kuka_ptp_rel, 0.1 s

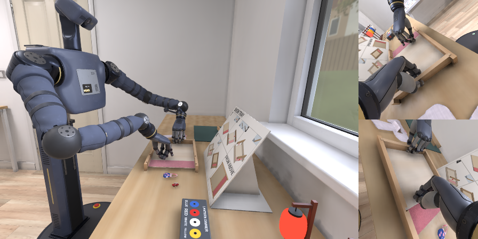R joints 50 26 -80 105 36 -57 29, 451 41 23, 1 1 -100, 61 79 1, 0, tips 12 48 122, 21 48 125, 3 49 124, -12 51 122, -28 87 110. L joints 33 53 -44 89 97 -71 -68, 469 257 26, -4 -4 -100, -8 100 -3, 6, tips 15 -34 124, 21 -55 125, 4 -54 125, -12 -52 121, -27 -52 108. Torso joints 676. Base. Camera 727 -732 408, -23 95 -24, 97 24 2

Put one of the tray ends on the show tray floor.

R: PTP_REL {A1 0.04, A2 -0.04, A3 0.02, A4 0.00, A5 0.04, A6 -0.06, A7 0.00}
R: GRIP(0.5)
L: PTP_REL {A1 -0.08, A2 0.01, A3 0.00, A4 0.02, A5 -0.01, A6 0.06, A7 -0.03}
L: GRIP(0.0)
